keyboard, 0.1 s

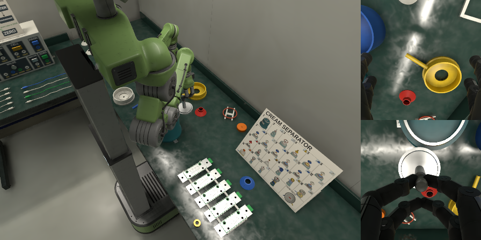R 7 884 903, 0 100 0, -56 0 83, 4, tips 19 -9 145, 18 10 145, -18 5 145, -18 -4 144. L -69 926 1204, 0 100 0, 59 0 81, 126, tips 18 74 147, 18 -74 147, -18 -74 147, -18 74 147. Base. Camera 1919, -2 77 64, 100 2 0

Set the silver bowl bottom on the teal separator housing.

R> r5 x4 L> r5
